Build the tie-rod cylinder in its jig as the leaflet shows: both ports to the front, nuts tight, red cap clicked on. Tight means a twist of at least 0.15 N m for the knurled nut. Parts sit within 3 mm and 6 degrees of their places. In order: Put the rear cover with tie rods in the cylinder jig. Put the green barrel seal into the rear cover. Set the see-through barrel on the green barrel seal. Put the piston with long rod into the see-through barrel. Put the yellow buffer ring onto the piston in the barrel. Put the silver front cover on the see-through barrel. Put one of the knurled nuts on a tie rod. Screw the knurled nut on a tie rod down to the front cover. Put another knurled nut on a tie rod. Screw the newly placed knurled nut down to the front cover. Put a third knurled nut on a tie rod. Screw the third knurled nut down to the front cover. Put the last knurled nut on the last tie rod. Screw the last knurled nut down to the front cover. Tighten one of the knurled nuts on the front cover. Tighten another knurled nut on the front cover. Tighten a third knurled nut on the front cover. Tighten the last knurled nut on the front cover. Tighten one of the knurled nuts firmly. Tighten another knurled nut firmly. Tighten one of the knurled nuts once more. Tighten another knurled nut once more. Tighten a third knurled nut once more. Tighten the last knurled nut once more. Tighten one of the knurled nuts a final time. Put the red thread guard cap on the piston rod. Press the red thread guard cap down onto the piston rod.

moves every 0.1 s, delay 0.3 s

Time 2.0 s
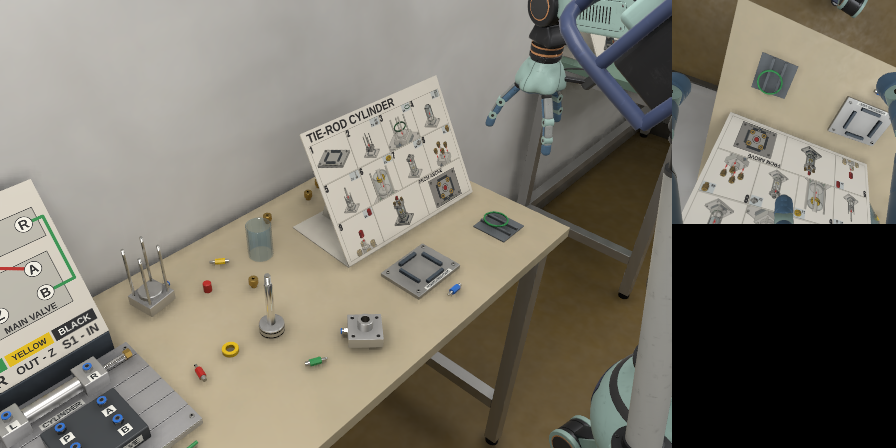C537 R595664536500600500420500440142t500418647i571541647m429541647e632594458

hold
R500498500
R500492500e500493500
R500485500e500484500
R499479501e500479500
R499474501e500478500
R500473500e501478499
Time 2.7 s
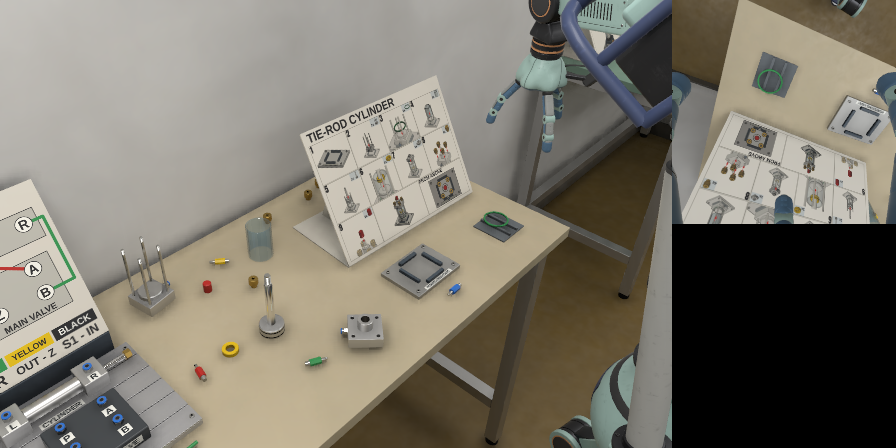C537 R595661536500600500420500440142t500418647i571541647m429541647e632591458

R500475500e501478499
R500478501e500478500
R499480501500500500500e500477500
R499479500e501475499
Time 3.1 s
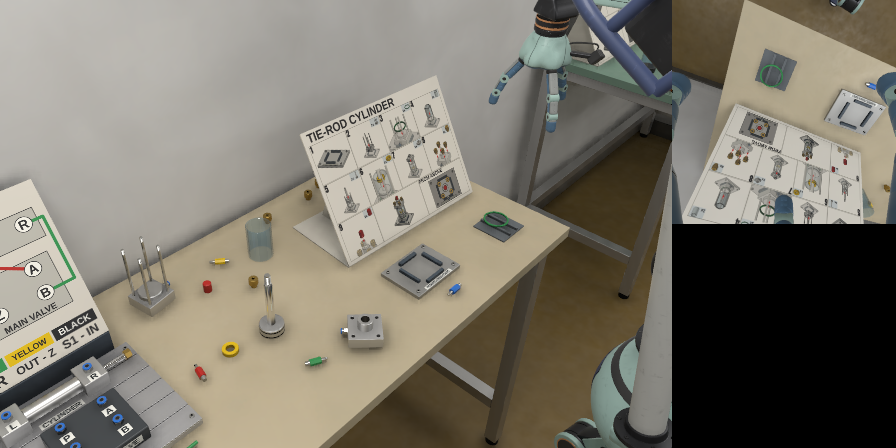C537 R595648536500600500420500440142t500418647i571541647m429541647e632581458

R500479500e501475499
R500481501e501476500
R500482500500500500500e500476500
R500486500e500476500
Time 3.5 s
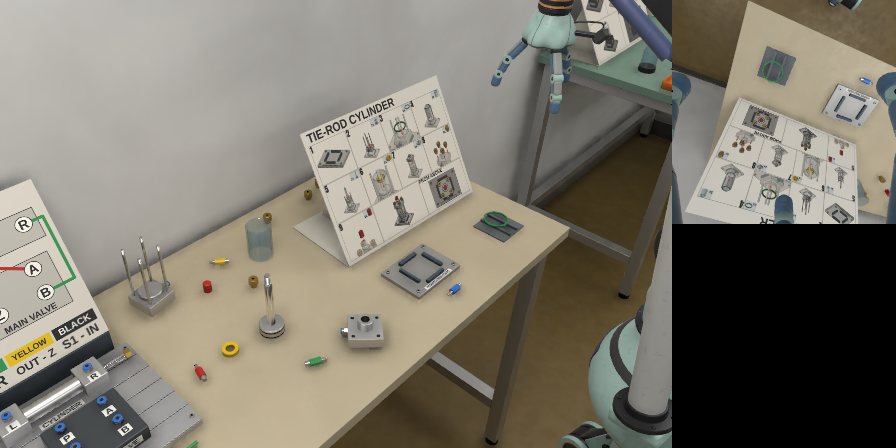C537 R595640536500600500420500440142t500418647i571541647m429541647e632571458

R500494500e500483501
R500500499
hold
R503499497500500500500
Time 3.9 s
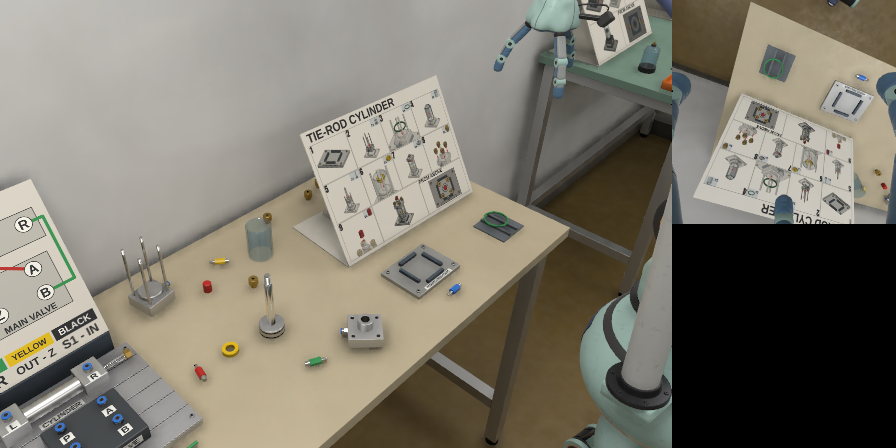C537 R595634537500600501420500440142t500418647i571541647m429541647e632561458

hold
hold
hold
B501503500
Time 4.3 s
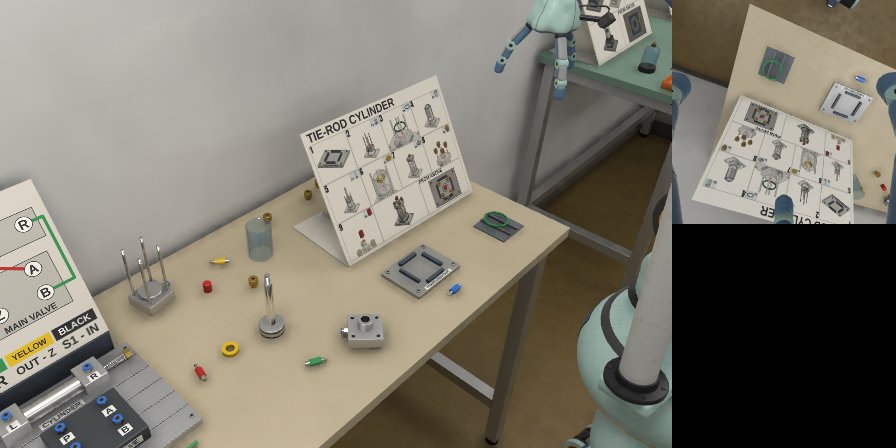C537 R596634536500600500420500440142t500418647i571541647m429541647e632561458

B502507500
B504512500
B505515500
B506518500
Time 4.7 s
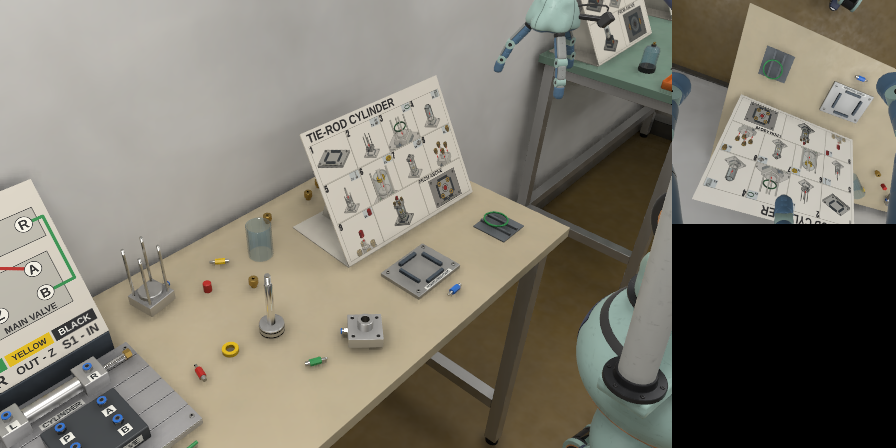C537 R594634535500600500420500440142t500418647i571541647m429541647e631561458

B507522500
B508525500
B509528500
B510530500
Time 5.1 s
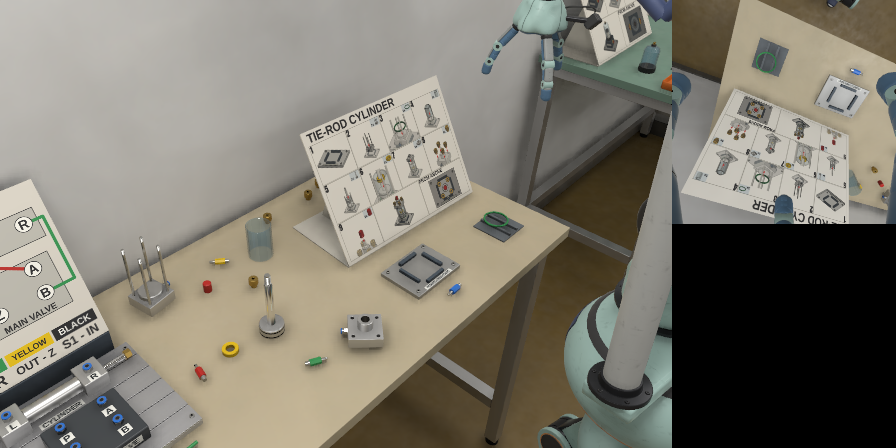C537 R587634533500600500420500440142t500418647i571541647m429541647e623561455

B511533500
B511535500
B512537500
B512538500
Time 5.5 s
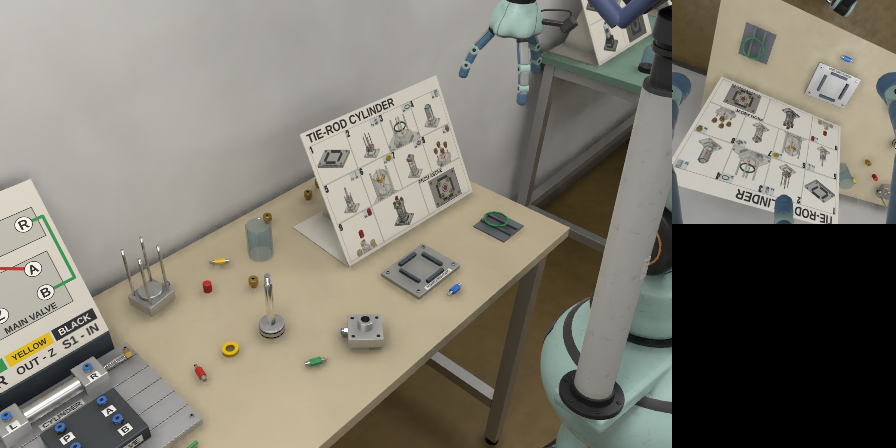C537 R574634529500600500420500440142t500418647i571541647m429541647e610561451

B512538500
B512537500
B513538500
B512537500
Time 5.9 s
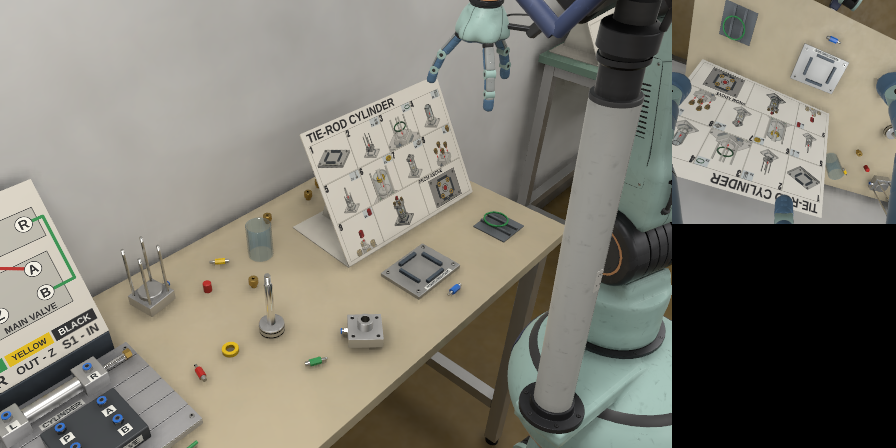C537 R557634523500600500420500440142t500418647i571541647m429541647e594561445

B512537500
B512536500
B511534500
B510532500
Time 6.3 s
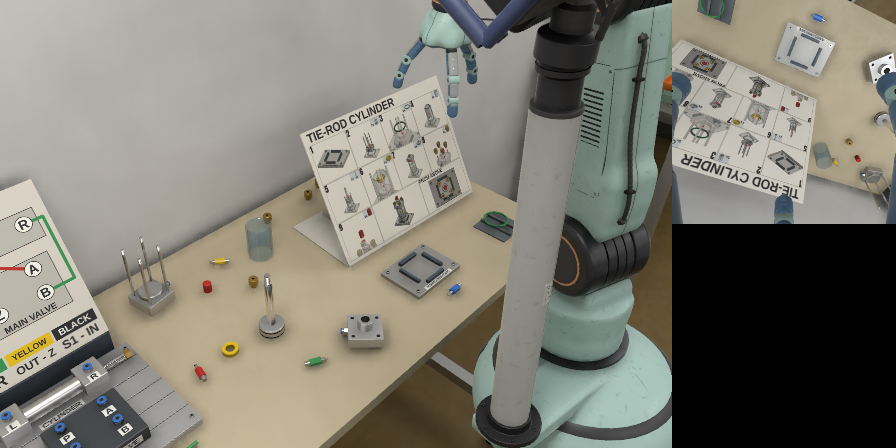C537 R539634517500600500420500440142t500418647i571541647m429541647e578561440

B509530500
B509527500
B508524500
B507520500
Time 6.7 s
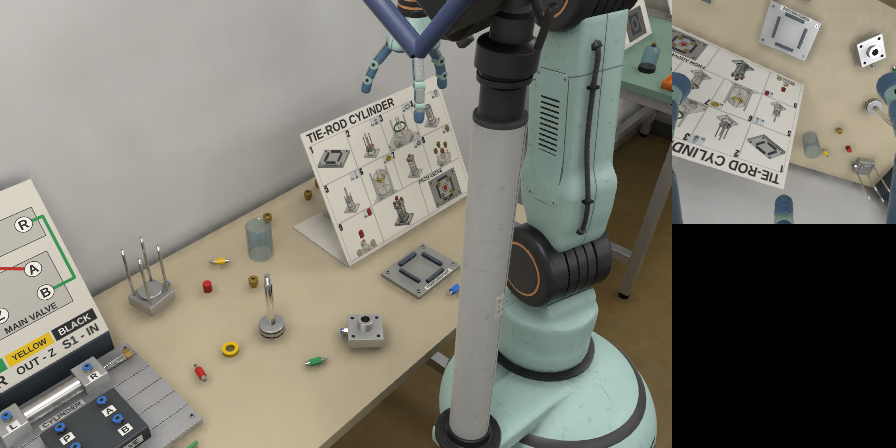C537 R527634513500600500420500440142t500418647i571541647m429541647e564561435

B505516500
B504513500
B503510500
B502506500
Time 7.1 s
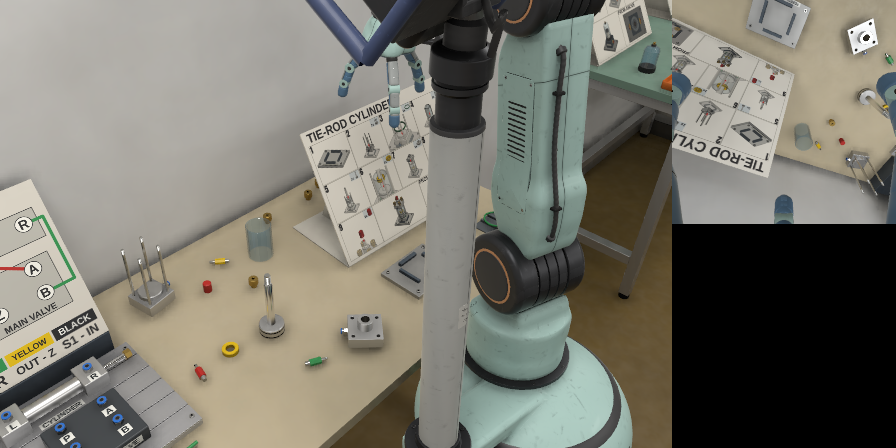C537 R517634510500600500420500440142t500418647i571541647m429541647e555561432

hold
hold
hold
hold
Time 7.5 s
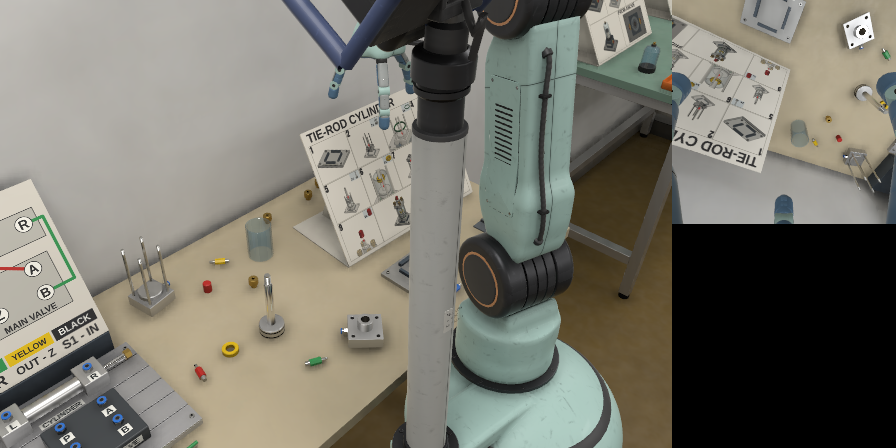C537 R514634509500600500420500440142t500418647i571541647m429541647e552561431

hold
R493503497500502500500t500508500i493496500m507496500
R486508493500504500500t500512500i490494500m510494500
R477513488500506500500t500511500i490495500m510495500
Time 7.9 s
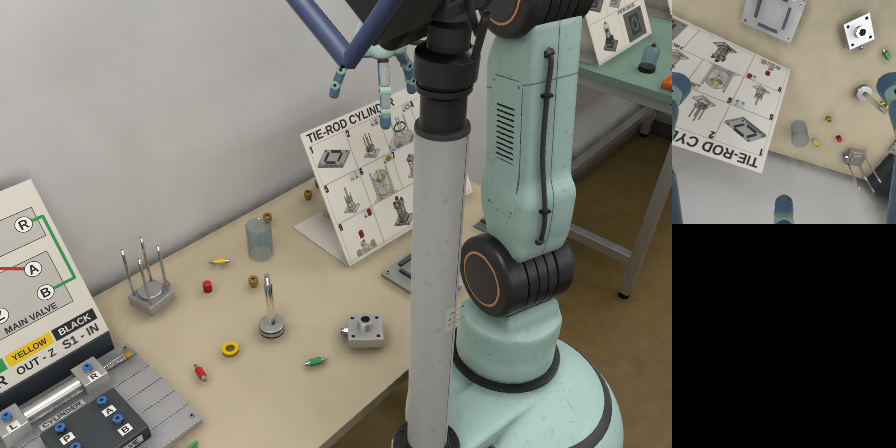C537 R514634509500600500419500441142t500418647i571541647m429541647e552561431

R470516485500508500500t500508499i491495499m509495499
R463520482500510500500t500506500i491495500m509495500
R459522480500511501500t500505500i497498500m503498500
R458522480500511501500t500506500i496498500m504498500
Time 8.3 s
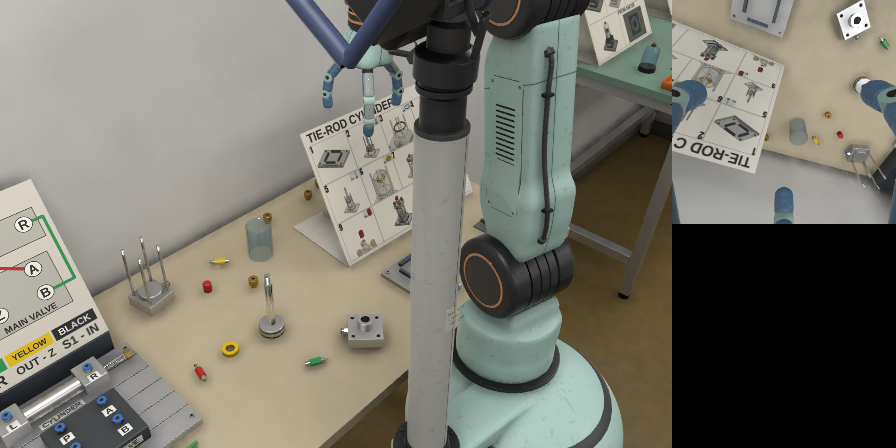C537 R506639504500600500415501448120t500431647i559534647m441534647e550562432

R457522481500512501500t500499500i494497500m506497500
R455524482499512501500t500511501i478487499m522487499
R455524484499511501500t500502500i500499500m500499500
R454524486500512501500i505503500m495503500
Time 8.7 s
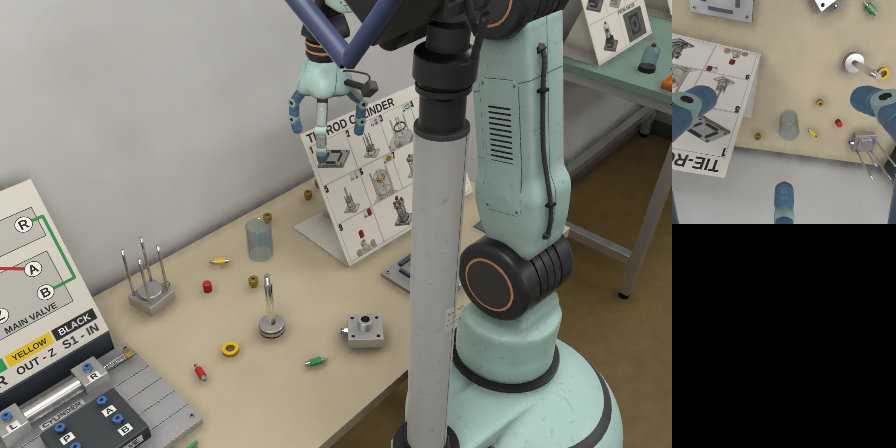C537 R485650495501600501406501465104t500437647i550529647m450529647e545563435

R455524487500512501500t500497499
R455524489500511501500
R453525492500511501500
R452525494500512501500
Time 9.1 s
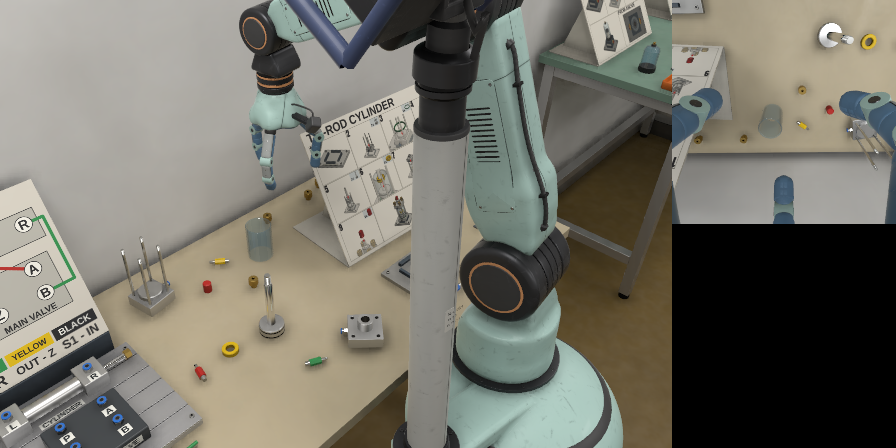C537 R468660489501600500402501480101t500440647i550529647m450529647e533567441

R452524496500512501500
R452524498500512501500
R453525500500512501500
R453525502500512501500
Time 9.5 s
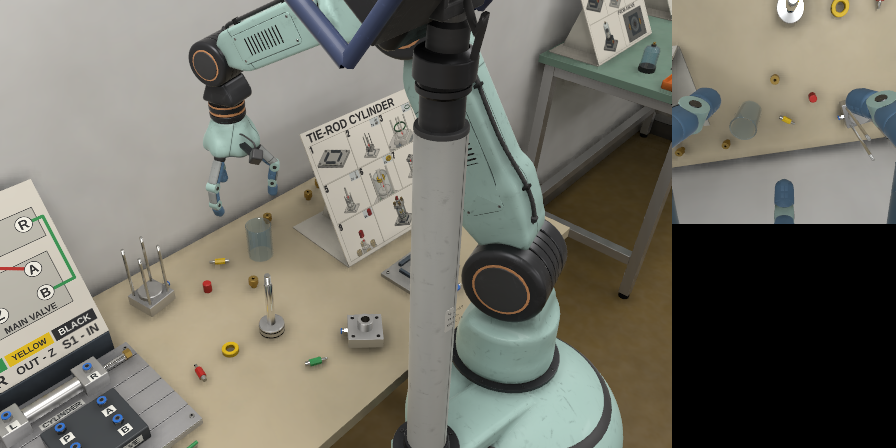C537 R445671486501600500400501500103t500440646i551530647m449530647e517575446

R452524503500511501500
R453523504500511502500
R454523505500511502500
R458521506500510501500
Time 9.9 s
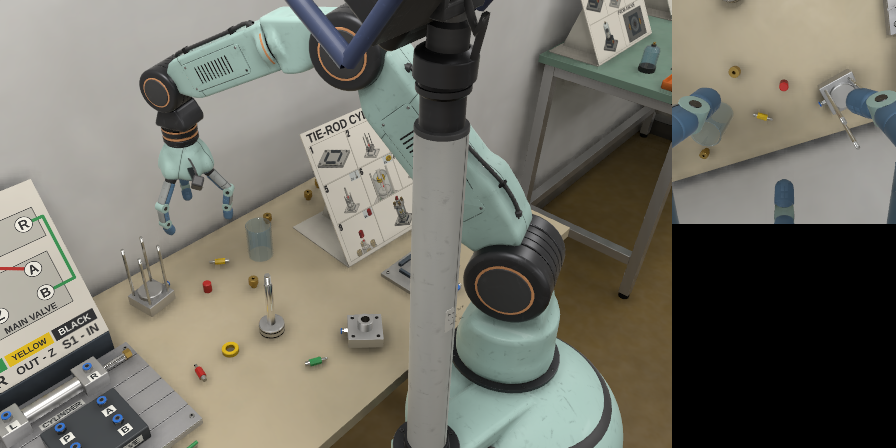C537 R427681487501600500401501515103t500440646i551530647m449530647e500589451

R464517505500509501500
R474513504501507501500
R484508503501504501500
R492504502
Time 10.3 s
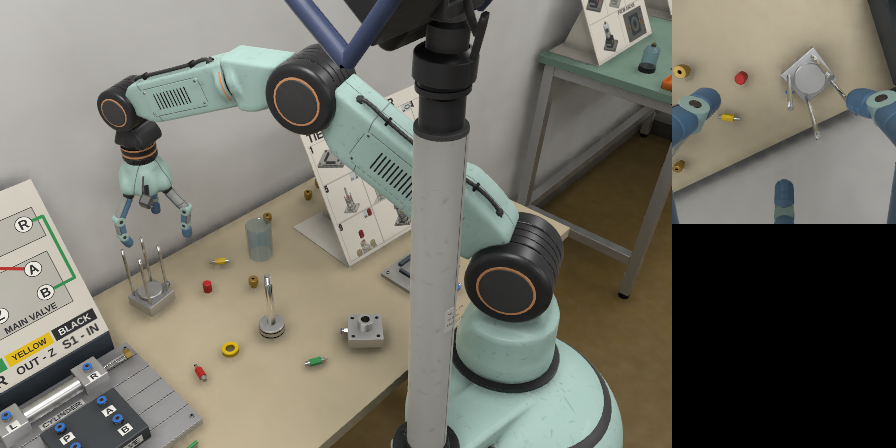C537 R409690488501600499405501530103t500440646i551530647m449530647e486607454

hold
hold
hold
R497506501t500507500i497498500m503498500
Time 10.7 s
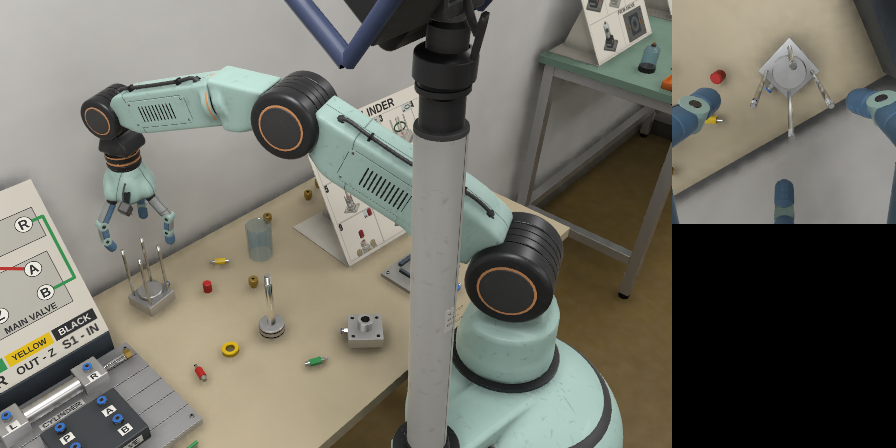C537 R404692489500600500406500534103t500440646i551530647m449530647e482613455

R495513502
R496522501i496498500m504498500
R498527500i496498500m504498500
R500530500
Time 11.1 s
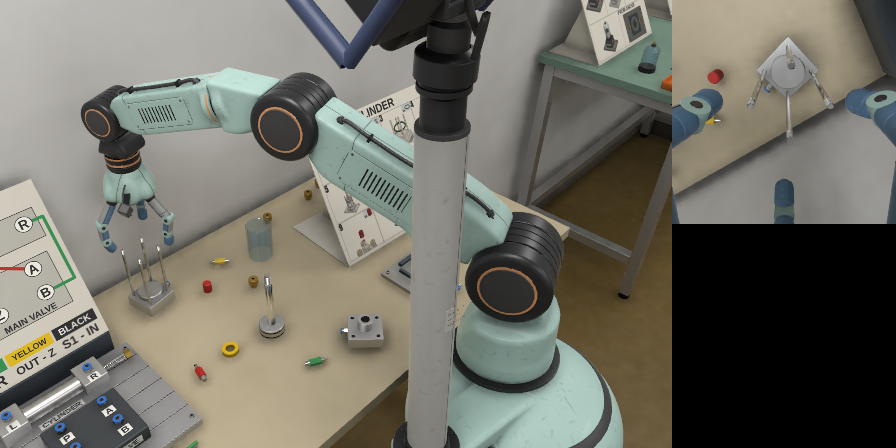C537 R403695489500600500406500533097t500445647i549529647m450529647e481616455

R500529500t500497500i500499500m500499500
R500525500t500501500i495497500m505497500
R500517500t500501500i500499500m500499500
R500512501t500503500i495497500m505497500
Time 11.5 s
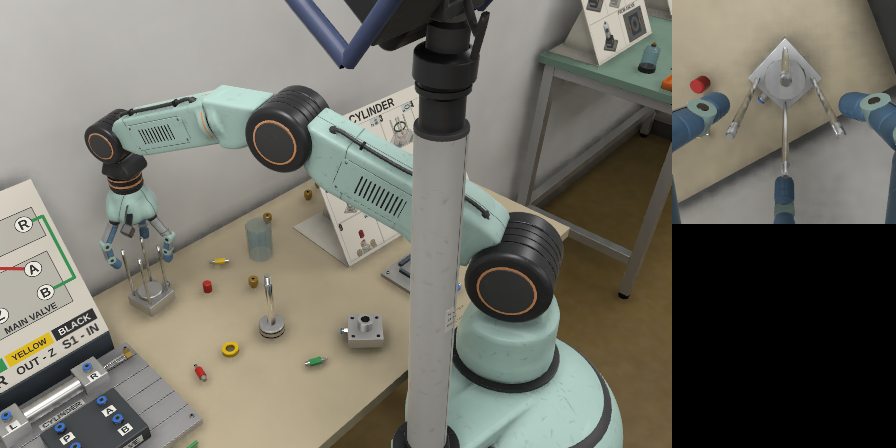C537 R403707489500600500406500533091t500446647i546527647m454527647e479621456

R500510501t500501500i502501500m499501500
hold
hold
R500500500
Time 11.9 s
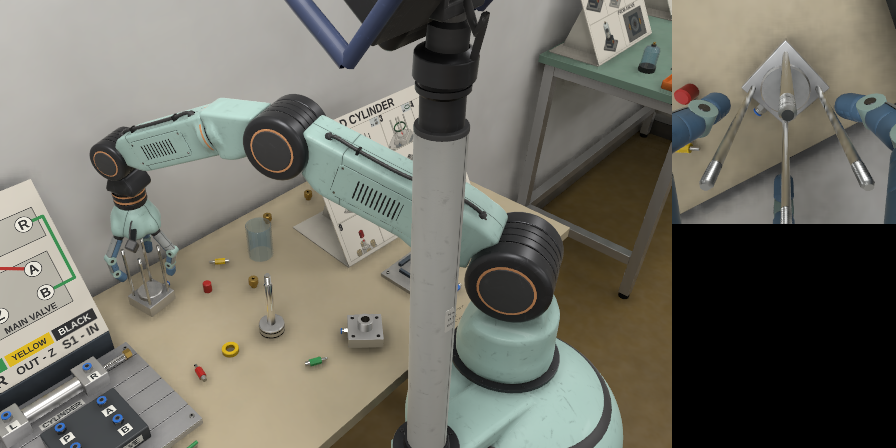C537 R403713490500600500406500533086t500448646i544525647m457525647e478624456

Rt500505500i496498500m504498500
hold
Rt500505500m504497500
Rt500505500i496498500m504497500
Rt500505500i500500499m504497500
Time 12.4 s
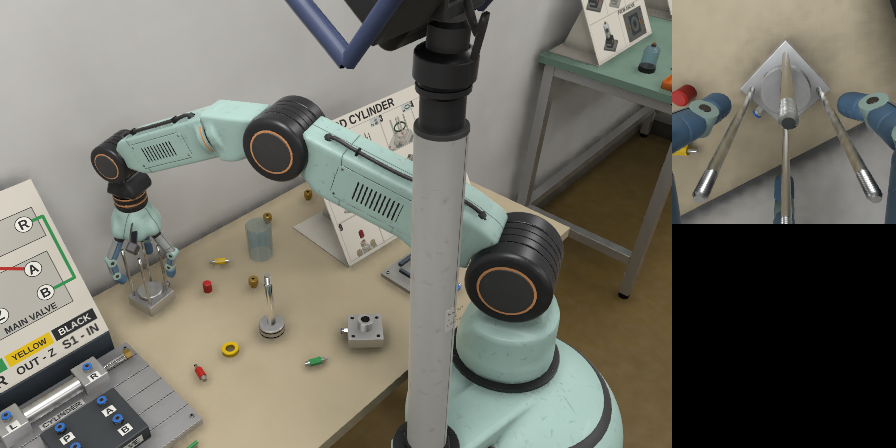C537 R403714490500600500406500533085t500450647i544525647m457525647e478624456

Rt500499500m504498500
Rt500499500i501500500m505498500
Rm505497500
Rm505497500
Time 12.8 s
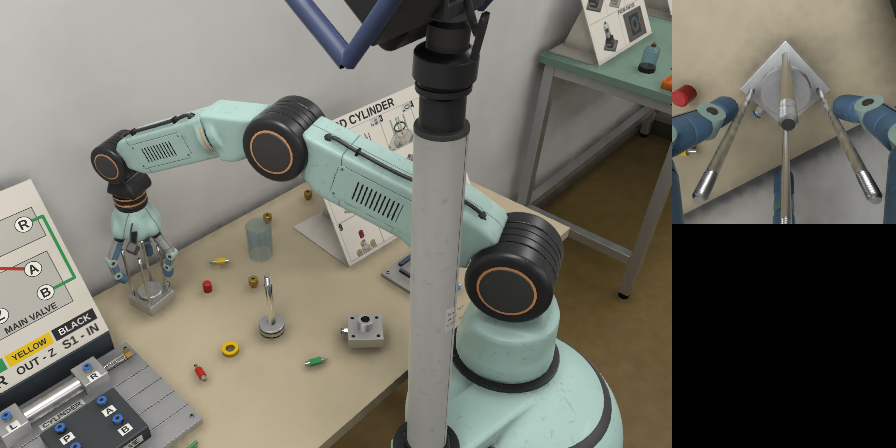C537 R403714489500600500406500533078t500454647i543525647m461522647e478624456

Rm505497500
Rm505497500
Rm505497500
Rm505497500
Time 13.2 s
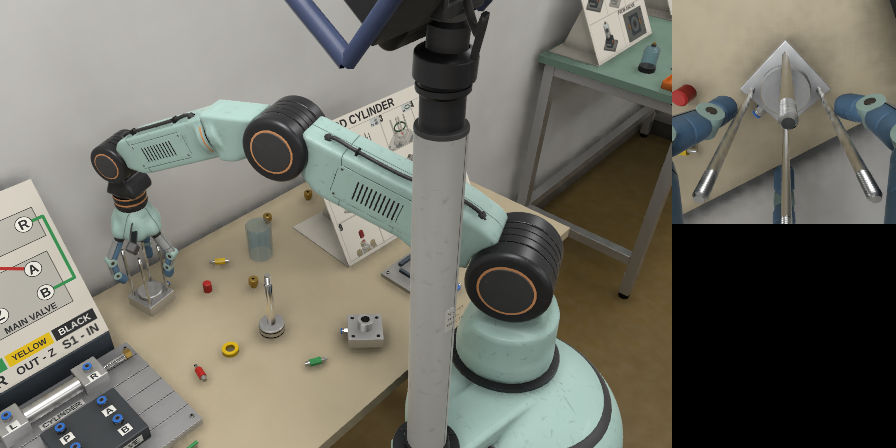C537 R403714490500600500406500533075t500452647i544525647m467519647e478624456

Rm505497500
Rm505497500
Rm505497500
Rm505497500
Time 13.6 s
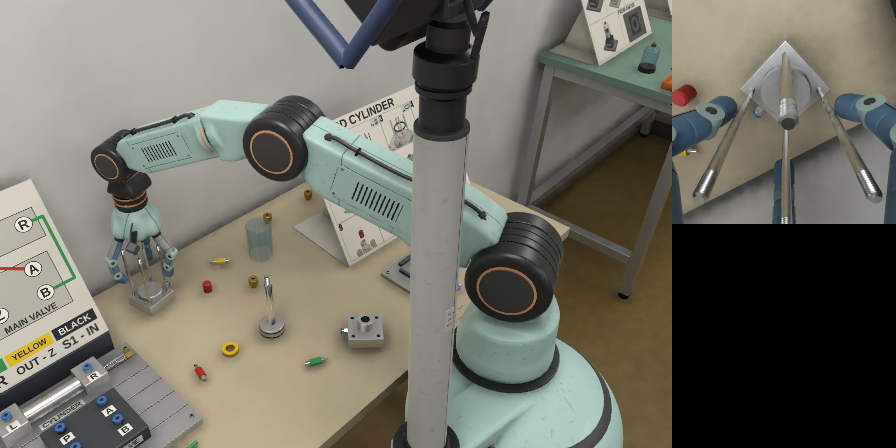C537 R403714490500600500406500533071t500452647i544525647m472516647e478624456

Rm505497500
Rm505497500
Rm505497500
Rm505497500
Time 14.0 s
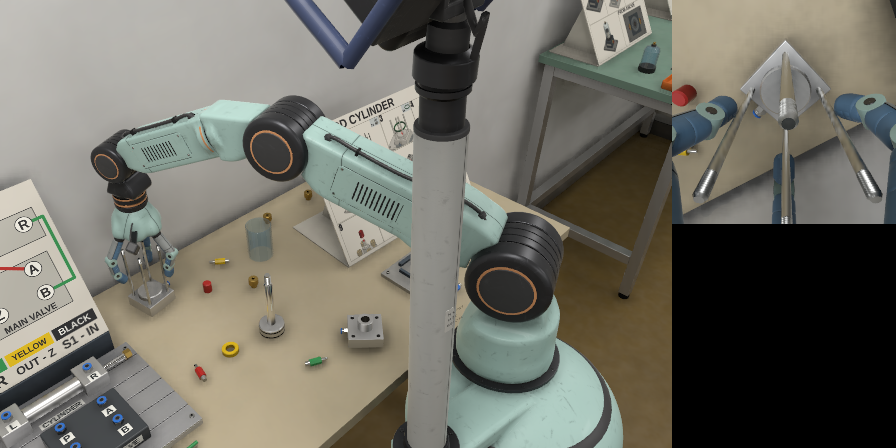C537 R403714490500600500406500533066t500452647i544525647m478513647e478624456

Rt500504500i496498500m505497498
Rt500508499i491495499m509495495
Rt500511498i487493498m512493493
R500500499
hold
Rt500508499
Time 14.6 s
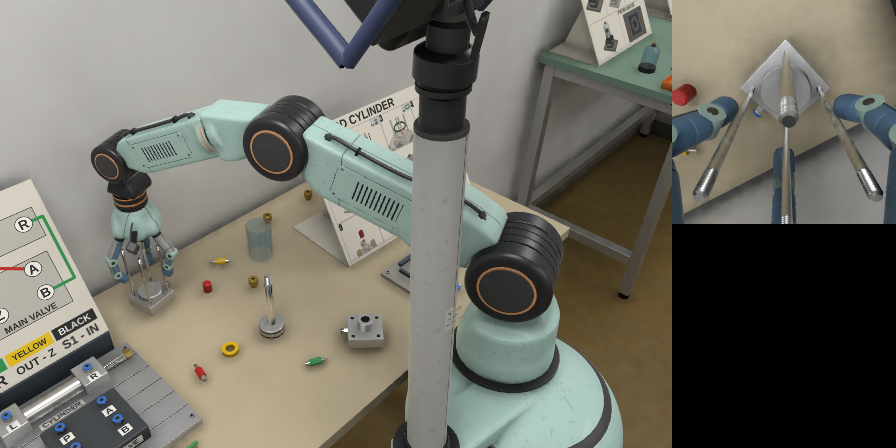C537 R403714490500600500406500533061t500454647i543524647m483510647e478624456

Ri488492498m511495495
R500499500
R500498500
R500497500
R500496500
R500494500
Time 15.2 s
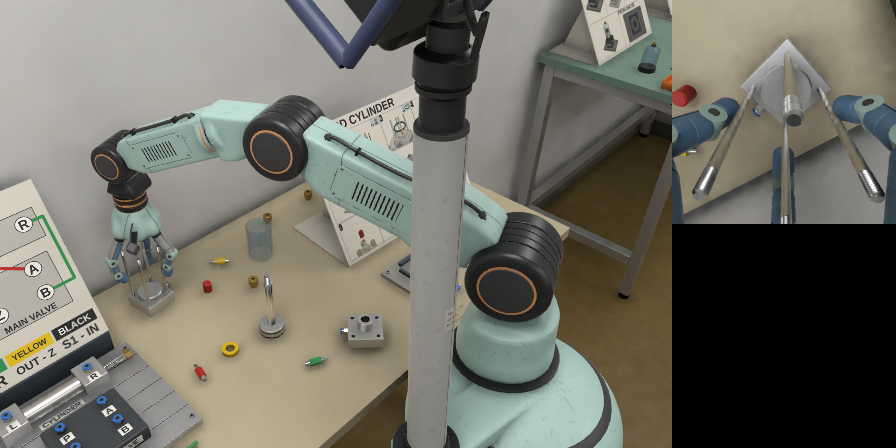C537 R403714489500600500406500533060t500455646i542525647m483509646e478624456

R500494500
R500496500t500509499i489494499m509495497
Rt500508499i491496499m507496498
Rt500507499i492496499m506496499
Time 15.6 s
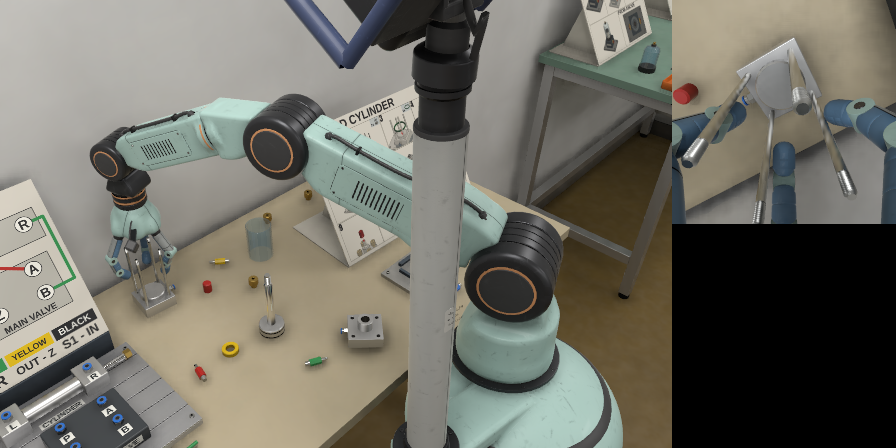C537 R403712489500600500406500533041t500462645i534519645m492505642e479623456

Rt500506499i493496498m506496499
Rt500506499i493496498
Rt500505499i493496498m505497499
Rt500503500i495497499m503498500
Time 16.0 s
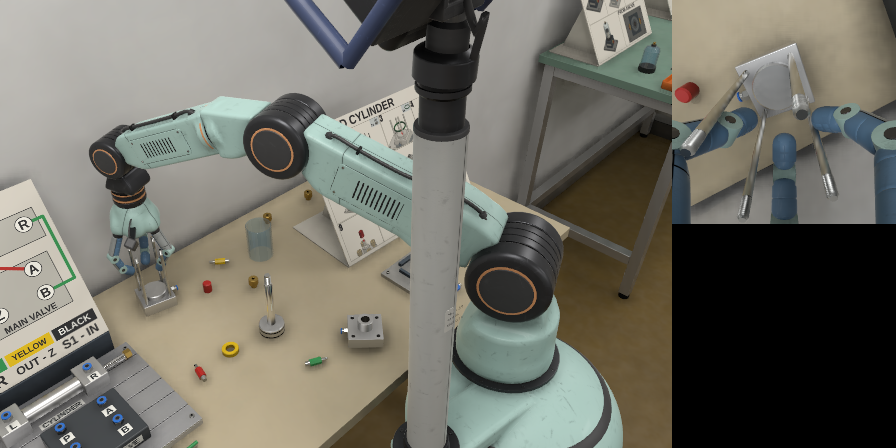C537 R403711489500600500406500533024t500470644i526515645m500500641e479623456

Rt500493502i504503501m489506505
Rt500477504i519512504m463521509
Rt500468502i528517503m451528506
Rt500474500i524514501m457525501
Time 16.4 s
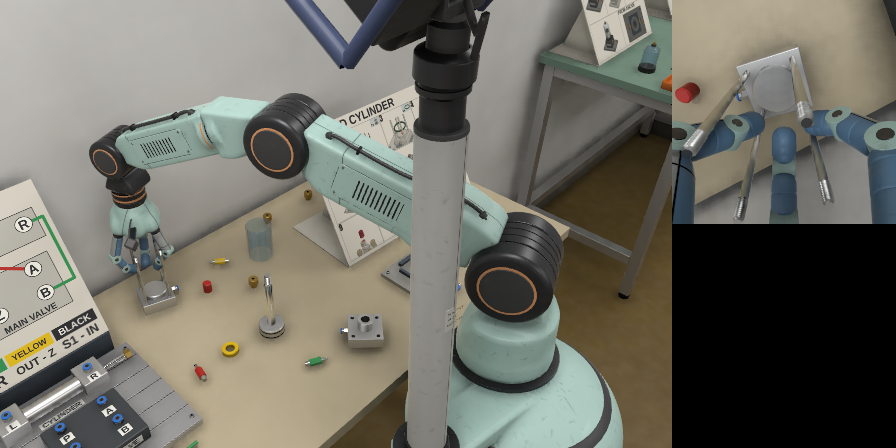C537 R403711489500600500406500533020t500473644i523512644m502499642e479623456

Rt500486499
Rm488507498
hold
hold
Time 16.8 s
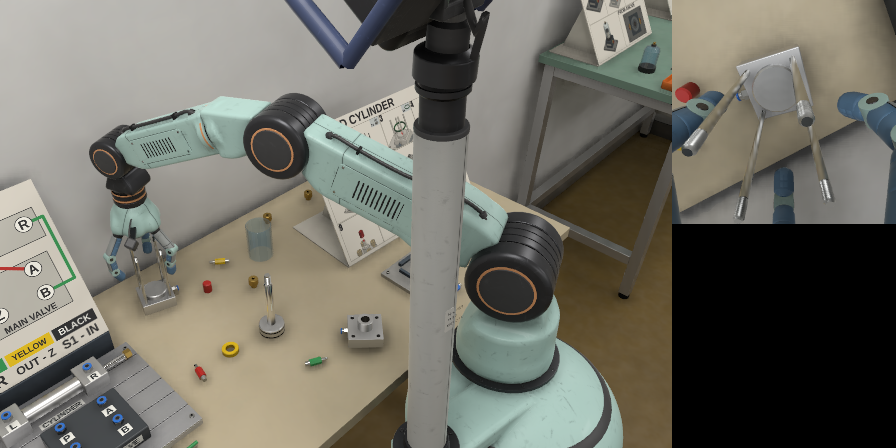C537 R403711489500600500406500533098t500441647i550529647m453527648e479623456

hold
R500499500
R500493500
R500485500
R500477500
R500473500
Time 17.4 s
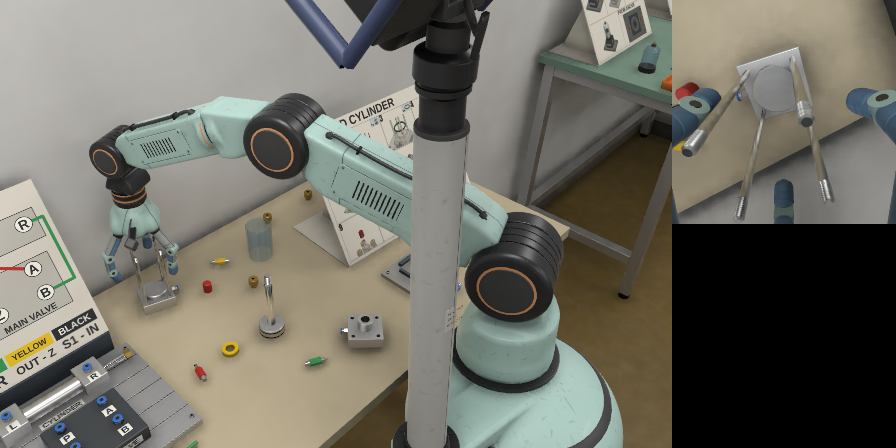C537 R403711489500600500406500533103t500440646i552530646m449530647e479622456

R500471500
R500472500
R500477500
R501484500
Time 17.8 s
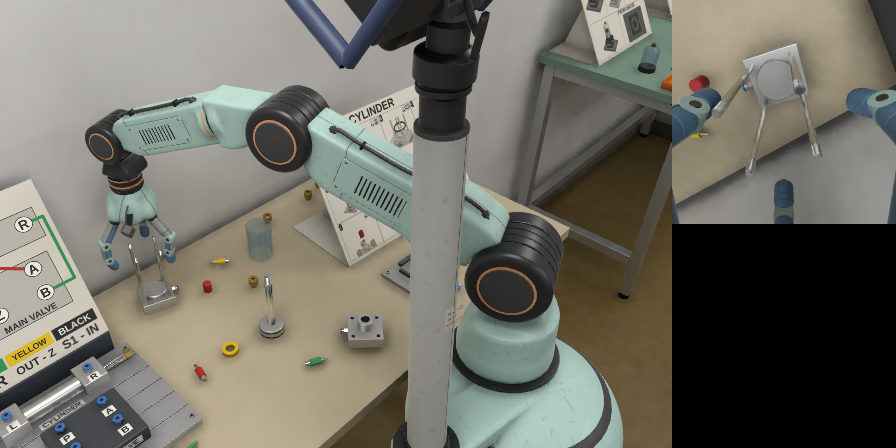C537 R403701489500600500406500533103t500440646i552530646m449530647e480618455

R500492500
hold
hold
hold
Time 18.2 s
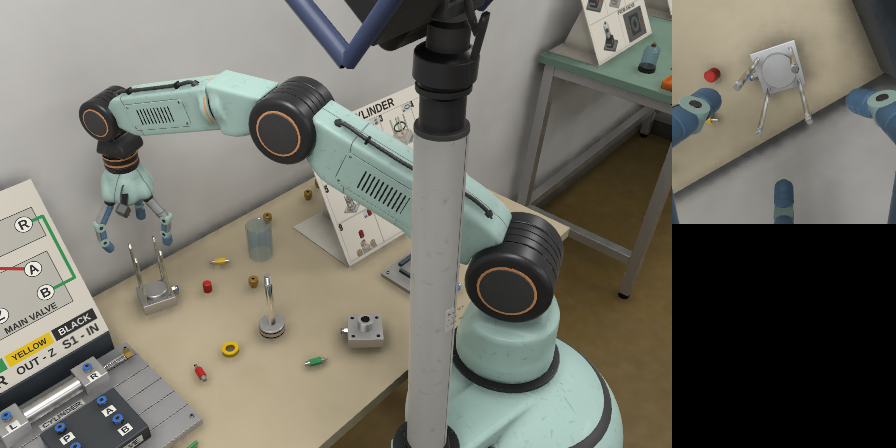C537 R403692489500600500406500533103t500440646i552530646m449530647e481615455

R503500500500506500500
R505500500500512500500
R506500501500515500500
R507502501500517500500
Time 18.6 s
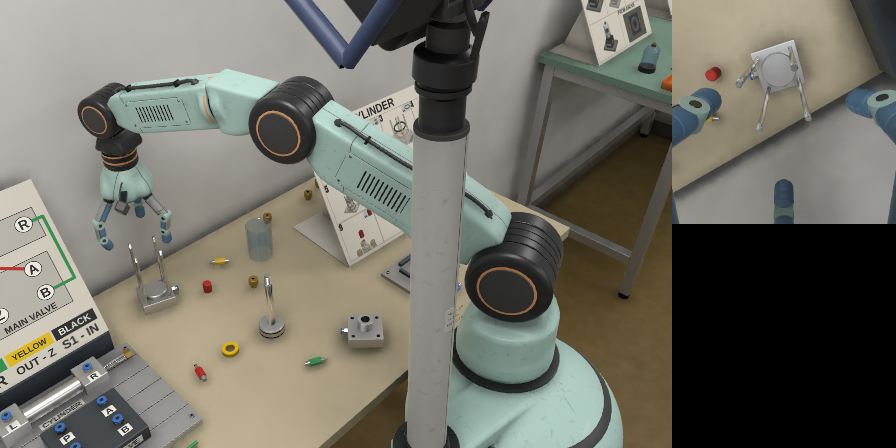C537 R403692489500600500406500534103t500440646i552530646m449530647e482615455

R506503500500516500500
R505504500500515500500
R503506500500516500500
R502509500500517500500t500507500i495497500m504498500
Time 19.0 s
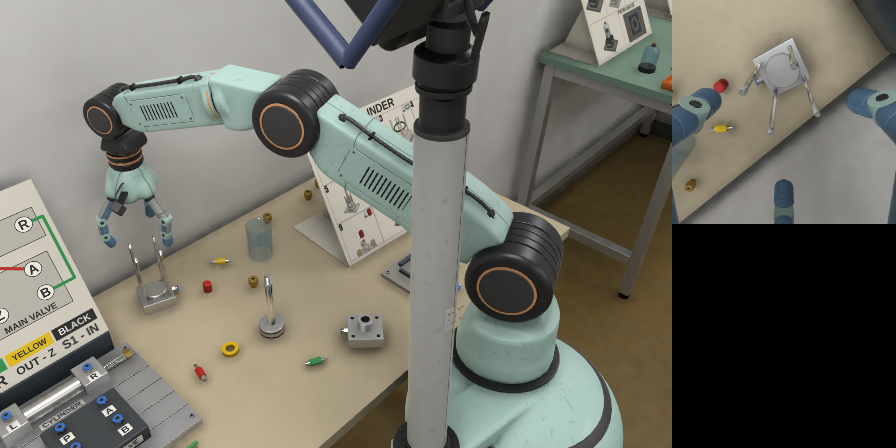C537 R406692490500600500417500555103t500440646i552530646m449530647e483611455

R501520500500511500500
R500531500i495497500m504498500
R499536500t500498500i498499500m501499500
R499533500t500502500i494497500m506497500
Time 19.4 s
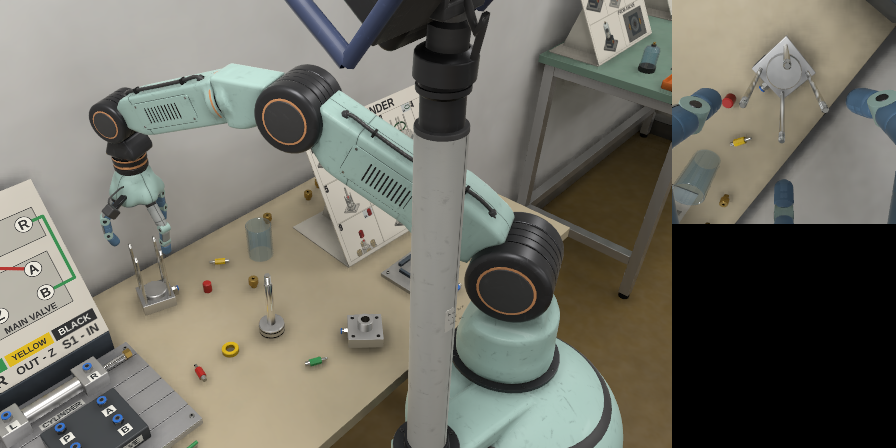C537 R407696490500600500432500573098t500444647i550528646m450529647e483612455

R500527500t500497500i498499500m501499500
R500518500t500503500i494497500m506496500
R500509500t500501500i502501500m499500500
Rm499501500
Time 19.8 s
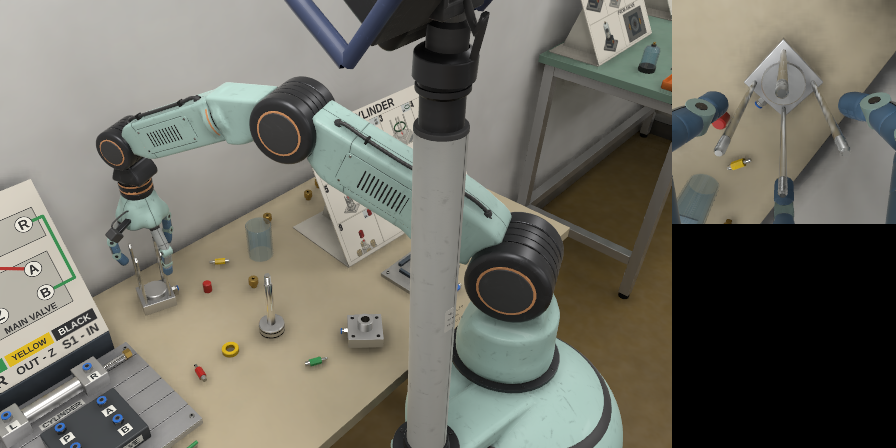C537 R407711490500600500433500574088t500446647i544525646m455526647e481618456

hold
Rt500505500i496497500m504498500
Ri496497500m504498500
Rt500505500i496497500m504498500
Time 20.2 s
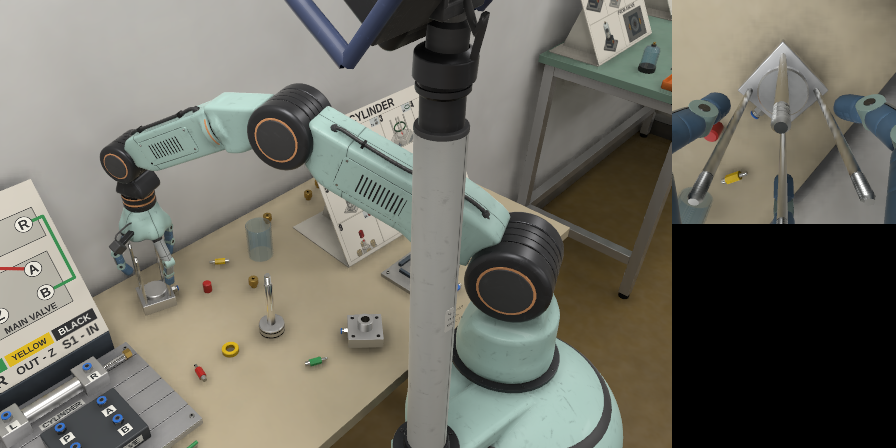C537 R407714490500600500432500574088t500447647i545526646m455526647e480619457

Rt500505500i495498500m504498500
Rt500501500m504497500
Rt500499500i500501500m504497500
Ri501500500m504497500
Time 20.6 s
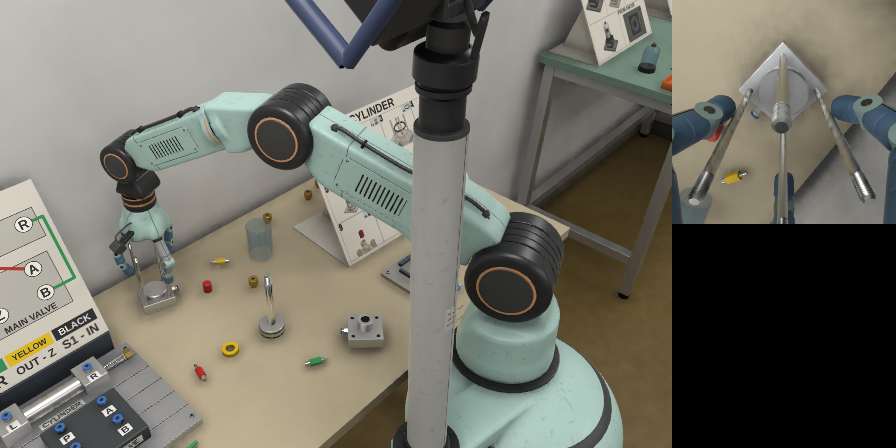C537 R407714490500600500432500574080t500452647i541523646m458524647e480619457

Rm505498500
Rm505498500
Rm505497500
Rm505497500
